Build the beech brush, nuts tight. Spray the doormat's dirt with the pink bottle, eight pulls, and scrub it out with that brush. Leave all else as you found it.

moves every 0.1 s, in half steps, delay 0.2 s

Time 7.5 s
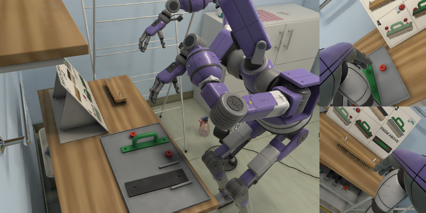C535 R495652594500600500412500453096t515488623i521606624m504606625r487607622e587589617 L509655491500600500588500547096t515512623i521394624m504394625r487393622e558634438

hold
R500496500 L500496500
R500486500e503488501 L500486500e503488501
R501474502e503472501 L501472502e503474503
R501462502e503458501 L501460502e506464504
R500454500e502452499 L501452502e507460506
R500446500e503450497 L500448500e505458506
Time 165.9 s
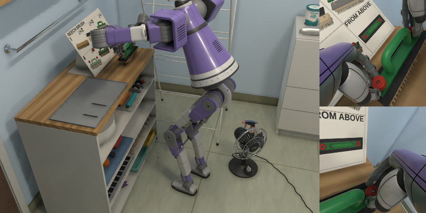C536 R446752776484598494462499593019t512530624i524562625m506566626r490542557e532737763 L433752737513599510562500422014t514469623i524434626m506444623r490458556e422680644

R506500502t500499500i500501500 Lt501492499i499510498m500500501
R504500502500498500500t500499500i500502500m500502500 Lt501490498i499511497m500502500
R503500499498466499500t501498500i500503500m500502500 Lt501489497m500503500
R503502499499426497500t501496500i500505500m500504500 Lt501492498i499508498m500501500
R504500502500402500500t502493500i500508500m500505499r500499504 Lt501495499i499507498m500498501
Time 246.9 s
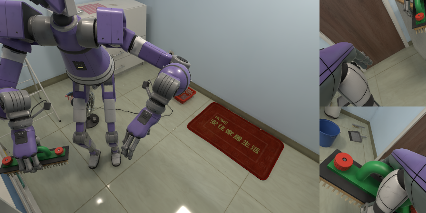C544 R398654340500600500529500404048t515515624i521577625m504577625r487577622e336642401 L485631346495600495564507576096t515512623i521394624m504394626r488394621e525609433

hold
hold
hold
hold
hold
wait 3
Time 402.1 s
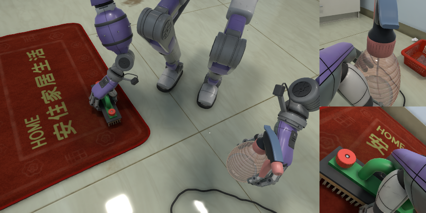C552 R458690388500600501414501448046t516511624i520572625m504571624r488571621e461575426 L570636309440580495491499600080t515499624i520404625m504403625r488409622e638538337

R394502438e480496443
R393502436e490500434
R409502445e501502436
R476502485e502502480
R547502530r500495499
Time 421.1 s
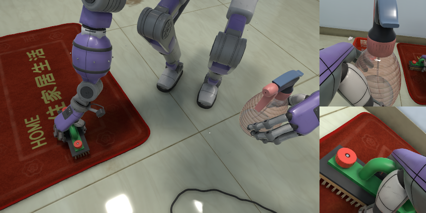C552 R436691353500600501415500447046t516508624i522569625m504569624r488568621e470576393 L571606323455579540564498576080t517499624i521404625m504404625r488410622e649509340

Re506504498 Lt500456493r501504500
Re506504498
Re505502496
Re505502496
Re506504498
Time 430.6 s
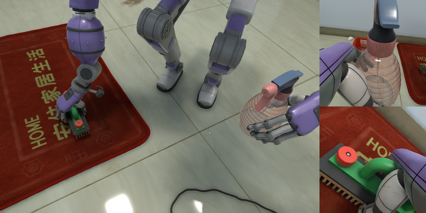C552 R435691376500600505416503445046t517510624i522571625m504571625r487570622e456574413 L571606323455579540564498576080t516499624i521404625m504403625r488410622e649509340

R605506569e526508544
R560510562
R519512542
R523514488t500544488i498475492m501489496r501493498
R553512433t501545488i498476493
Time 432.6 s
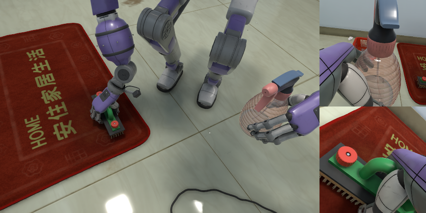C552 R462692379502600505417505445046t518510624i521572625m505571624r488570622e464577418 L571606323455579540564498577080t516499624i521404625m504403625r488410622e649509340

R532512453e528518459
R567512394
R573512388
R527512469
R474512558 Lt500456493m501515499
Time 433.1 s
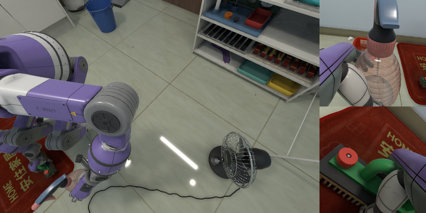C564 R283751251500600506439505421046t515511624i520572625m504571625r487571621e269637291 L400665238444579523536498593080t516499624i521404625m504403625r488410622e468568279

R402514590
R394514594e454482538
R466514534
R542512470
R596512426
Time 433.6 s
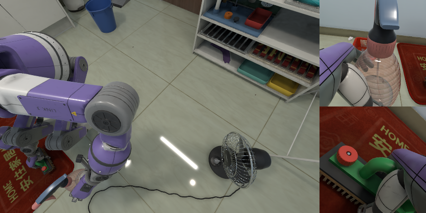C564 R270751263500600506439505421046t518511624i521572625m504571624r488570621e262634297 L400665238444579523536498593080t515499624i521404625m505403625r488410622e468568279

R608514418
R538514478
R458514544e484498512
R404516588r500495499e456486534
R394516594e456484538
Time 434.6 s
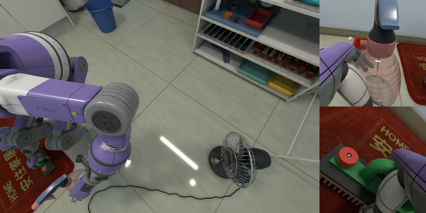C564 R275751258500600506438505421046t515511624i520572625m504571624r487571621e263635296 L400665238444579523536498593080t515499624i521404625m505403625r488410622e468568279

R458514544e486498512
R402514590e454486534
R394514594
R462514538
R544514470
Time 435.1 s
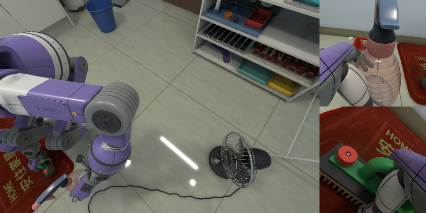C564 R274751260500600506439505421046t518511624i521572625m504571624r487570621e265635294 L400665238444579523536498593080t515499624i521404625m505403625r488410622e468568279

R598512428
R606512424 Lt503456493r500504500
R536512478e536514476
R454512544
R400512586
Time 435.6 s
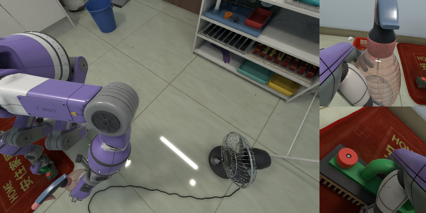C564 R284751251501600505439505421046t515511624i520572625m504572625r487571621e270637291 L400665238444579523536498593080t515499624i521404625m505403625r488410622e468568279

R396512590
R468514530
R548514466502500502500
R600514424e576528448
R610514420
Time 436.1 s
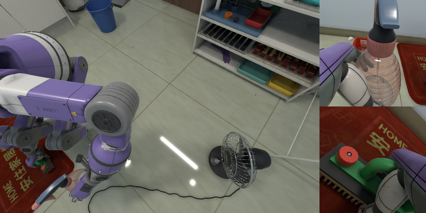C564 R272751260499600506438505421046t515511624i520572625m504571625r487571621e263635297 L400665238444579523536498593080t516499624i521404625m505403625r488410622e468568279

R540514478
R460514546
R406514588
R394512594
R462512536e492498510
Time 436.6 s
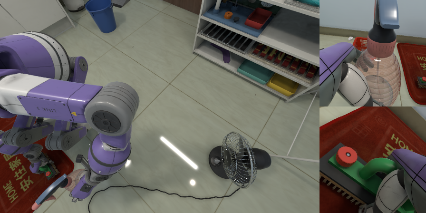C564 R277751258500600506439505421046t518511624i521572625m505572624r487570621e265636295 L400665238444579523536498593080t516499624i521404625m505403625r488410622e468568279

R544512468e540518470
R598512424e574530450
R606512422
R536512480
R456512544
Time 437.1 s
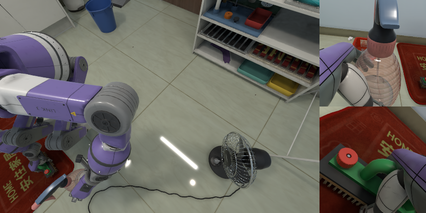C564 R283751252500600506439505421046t515511624i520572625m504572625r487571621e269637292 L400665238444579523536498593080t516499624i521404625m505403625r488410622e468568279

R400512588
R394512592e452482538
R468512530
R546512466
R600514422
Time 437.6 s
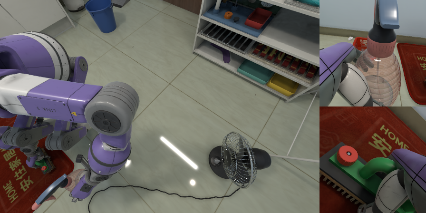C564 R270751263500600507439505421046t518511624i521572625m504571625r487570621e262634297 L400665238444579523536498593080t516499624i521404625m505403625r488410622e468568279

R606514422
R536514482
R460514546e486496514
R402514590e452484536
R386514598e450482540
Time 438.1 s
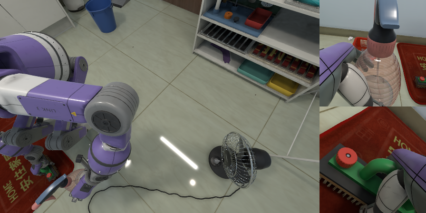C564 R284751251501600506439505421046t516511624i521572625m504572625r487571621e270637292 L400665238444579523536498593080t516499624i521404625m505403625r488410622e468568279

R422514568
R462512536
hold
hold
R532514478
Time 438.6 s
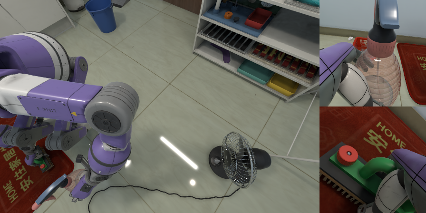C564 R268751265500600507439505421046t519511624i521572625m505571624r487570621e260633298 L400665238444579523536498593080t516499624i521404625m505403625r488410622e468568279

R574514442
R614514412
R608512420
R538512480
R458512544e484496514
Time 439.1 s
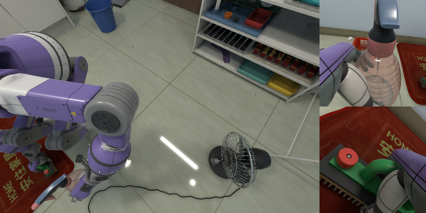C564 R281751254500600506439505421046t514511624i520572625m504572625r487571621e266636294 L400665238444579523536498593080t516499624i521404625m505403625r488410622e468568279

R402512588e452486534
R396512592
R464512534
R548512466
R600512422
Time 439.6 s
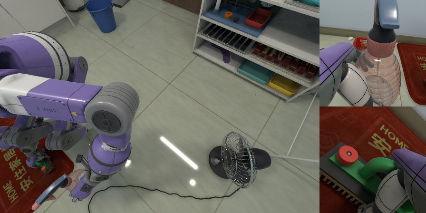C564 R270751263499600507439505421046t517511624i520572625m504571625r487570621e261634297 L400665238444579523536498593080t516499624i521404625m505403625r488410622e468568279

R608512420
R536512480e536512478
R460512544e482496512
R404512588e452486538
R394512594e454486542
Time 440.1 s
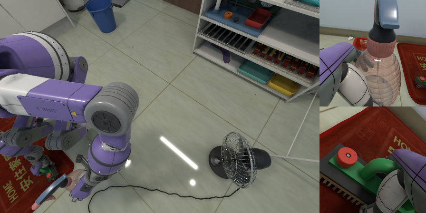C564 R284751251501600506439505421046t516511624i521572625m504572625r487571621e270637291 L400665238444579523536498593080t516499624i521404625m505403625r488410622e468568279

R464512534
R546512468
R600514424
R606514422
R536512478
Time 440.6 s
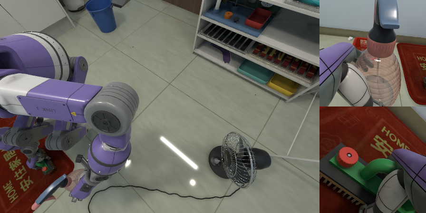C564 R278751256500600506439505421046t515511624i520572625m504572625r487571621e266636294 L400665238444579523536498593080t516499624i521404625m505403625r488410622e468568279

R456512544e480494514
R402514588e452484534
R394514594
R466512536
R546512468
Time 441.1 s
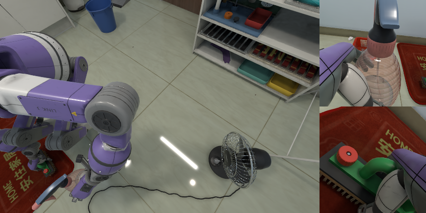C564 R272751262500600506439505421046t518511624i521572625m504571625r487570621e262634297 L400665238444579523536498593080t516499624i521404625m505403625r488410622e468568279

R600512426
R608512422
R534512482e536512478 Lm499515499r501505499
R456510544e480496512
R400512588e450484538 Lr501503500
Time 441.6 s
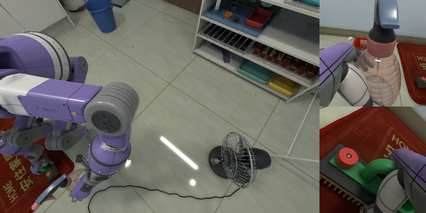C564 R285751251501600506439505421046t515511624i520572625m504572625r487571621e270637291 L400665238444579523536498593080t516499624i521404625m504403625r488410622e468568279

R398512590 Lr501499500
R464510534
R546510468 Lr501504500
R600512422
R608512420
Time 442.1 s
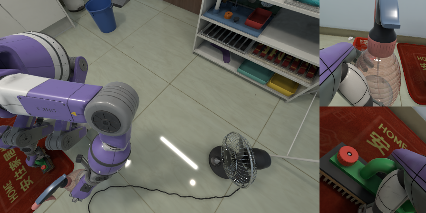C564 R273751260499600506439505421046t516511624i520572625m504572625r487571621e263635296 L400665238444579523536498593080t516499624i521404625m504403625r488409621e468568279

R534510480e534514478
R458510544e480496512
R400514588e452484536
R398514588
R464514532
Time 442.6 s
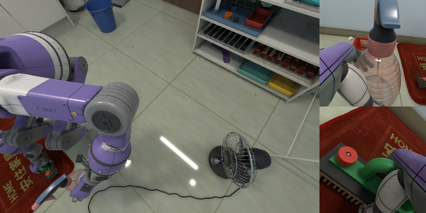C564 R279751256500600506439505421046t518511624i521572625m504572625r487571621e268637293 L400665238444579523536498593080t516499624i521404625m504403625r488409621e468568279

R544514466
R596514424
R608514418
R536514480
R458512544e482496514
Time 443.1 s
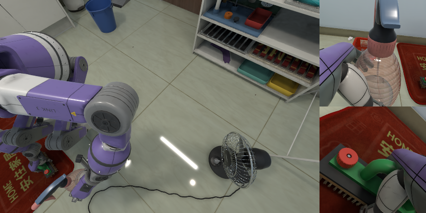C564 R281751253500600506439505421046t514511624i520572625m504572625r487571621e266636294 L400665238444579523536498593080t516499624i521404625m504403625r488409621e468568279

R402512590e450484536
R394512592e452482538
R464510534
R546510466
R600510422
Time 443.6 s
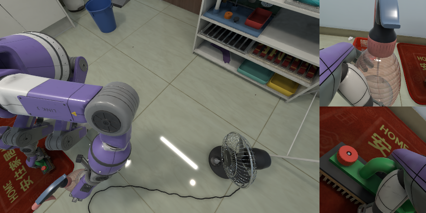C564 R270751263500600507439505421046t518511624i521572625m505571625r487570621e261634297 L400665238444579523536498593080t516499624i521404625m504403625r488409621e468568279

R606510422
R534510482
R456510546e480496518
R400512592e448482536
R398512590 Lt501456493m501515499r500503500
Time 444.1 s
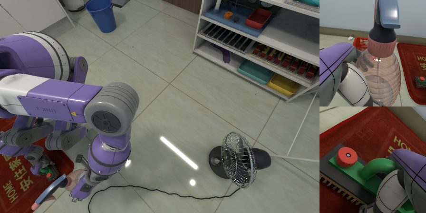C564 R281751254500600506439505421046t517511624i521572625m504572625r487571621e267637293 L400665238444579523536498593080t516499624i521404625m504403625r488409621e468568279

R470512530
R546512462
R600512420
R610512418
R536512482
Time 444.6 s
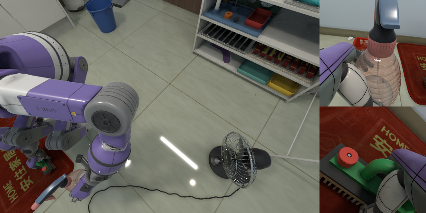C564 R275751258500600506439505421046t515511624i520572625m504572625r487571621e263635296 L400665238444579523536498593080t515499624i521404625m504403625r488409621e468568279

R456512546e480494514
R402514590e452484534
R392512592
R464512532
R542512466
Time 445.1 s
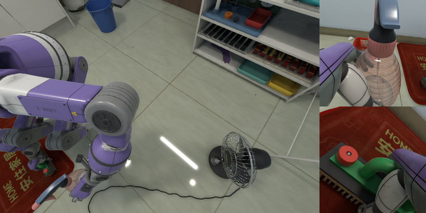C564 R274751260500600506439505421046t518511624i521572625m504572625r487570621e264635295 L400665238444579523536498593080t515499624i521404625m504403625r488409621e468568279

R598512424
R606512422
R536512482e536514478
R456512544
R402514590
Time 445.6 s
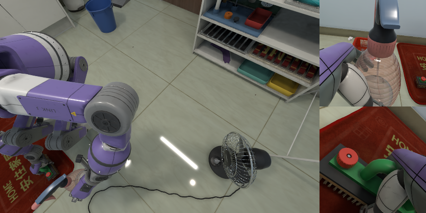C564 R285751250500600506439505421046t515511624i520572625m504572625r487571621e269637292 L400665238444579523536498593080t515499624i521404625m504403625r488409621e468568279

R388516592
R392514534
R402512466
R400510422r501495499e500500444
R404510408e512502432
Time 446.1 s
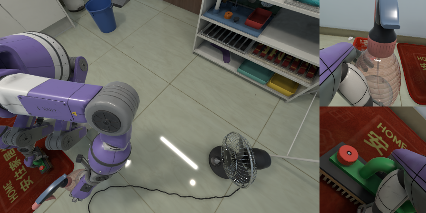C564 R265751262500600507439506421046t519510624i521571625m504570624r487569621e260633298 L400665238444579523536498593080t515499624i521404625m504403625r488409621e468568279

R410508404
R420508410
R444506440
R472506474
hold
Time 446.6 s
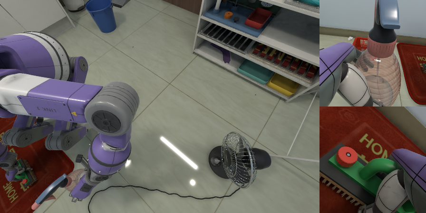C564 R243751239500600506439505421046t517509624i520570625m504570624r488569621e263633281 L400665238444579523536498593080t515499624i521404625m504403625r488409621e468568279

hold
R526510520
R558512532
R586514506
R602512464
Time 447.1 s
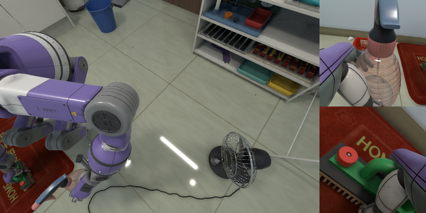C564 R244751240499600506438504421046t517511624i520572625m504572625r488570621e263633282 L400665238444579523536498593080t515499624i521404625m504403625r488409621e468568279

R610512434
R596512438
R536512486
R472510538e490502510
R426512572e464496528
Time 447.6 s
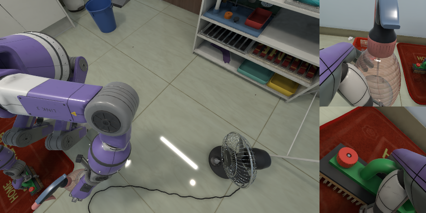C564 R264751230500600506439505421046t516511624i520572625m504572625r488571621e270635279 L400665238444579523536498593080t515499624i521404625m504403625r488409621e468568279

R412510580
R470512532
R540512474
R584512440
R592512436
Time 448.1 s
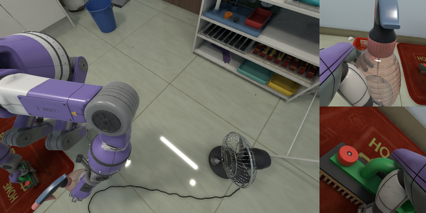C564 R253751239499600507438505421046t517511624i520572625m504571624r488570621e263633283 L400665238444579523536498593080t515499624i521404625m504403625r488409621e468568279

R538512484
R472512538
R426512574
R412512584e460494534
R468512534
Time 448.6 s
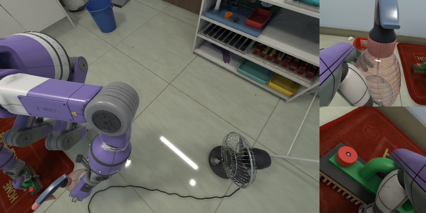C564 R258751235500600506439505421046t518511624i521572625m504572624r488570621e266634281 L400665238444579523536498593080t515499624i521404625m504403625r488409621e468568279

R534512478 Lt503456493i499530500r499503500
R578512442
R594514432
R536514486
R476514538 Lr501501500
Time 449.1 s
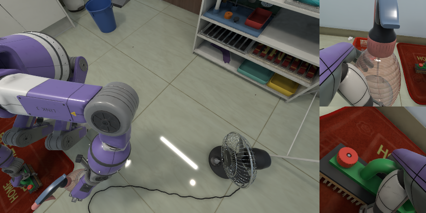C564 R262751230500600506438504421046t515511624i520572625m504572625r488571621e270635278 L400665238444579523536498593080t516499624i521404625m504403625r487410621e468568279

R430514574
R416514584
R468514536 Lt502456493r500503500
R534514480
R578512444
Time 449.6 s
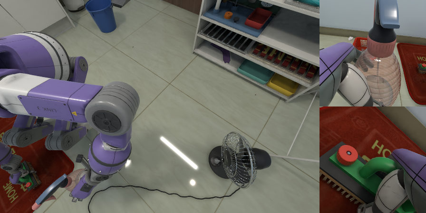C564 R253751239500600507439505421046t519511624i521572625m505571624r488570621e264634283 L400665238444579523536498593080t516499624i521404625m504403625r488409621e468568279

R596512432 Lr500501500
R538512482e542508474
R470512540e488500510
R428512576e462498534
R414512586e462498540
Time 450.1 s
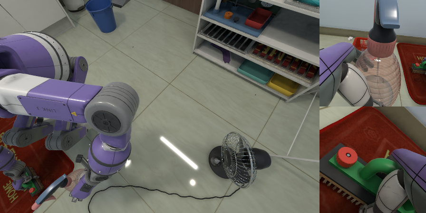C564 R263751230501600506439505421046t516511624i520572625m504572625r488571621e270635278 L400665238444579523536498593080t516499624i521404625m504403625r487409621e468568279

R464512550e492504520
R524512510e522512498
R562514486e540516488
R588514476e552520482 Lt501456493r501502501
R594514472e562522476
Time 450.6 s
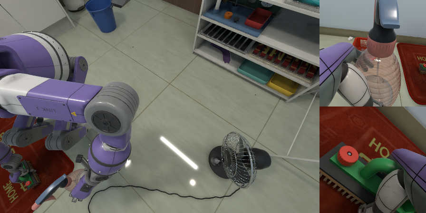C564 R255751239499600506438504422046t517511624i520572625m504572625r488570621e263633283 L400665238444579523536498593080t516499624i521404625m504403625r487409621e468568279

R584514476e560518478 Lr501504500
R530514510e524510498 Lr501505500
R468514552
R426514580 Lr500503500
R414514580
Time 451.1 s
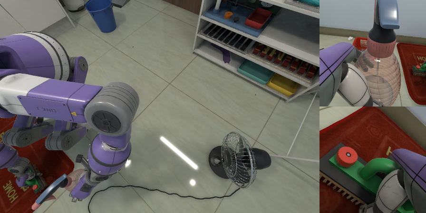C564 R266751236501600506439505421046t517511624i521572625m504572625r488571621e267635282 L400665238444579523536498593080t515499624i521404625m504403625r488410622e468568279

R468514530
R536514476
R580514442
R592512436
R540512484
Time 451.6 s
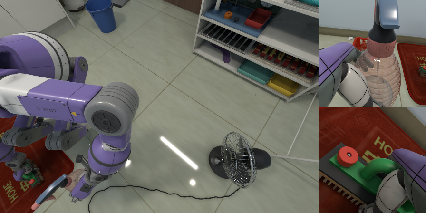C564 R262751238499600506438505421046t515511624i520572625m504572625r488571621e265635284 L400665238444579523536498593080t515499624i521404625m504403625r487409622e468568279

R470512540e490502510
R424512576e464494530
R410514584e464492538
R472514532e502504510
R536514478e540514480
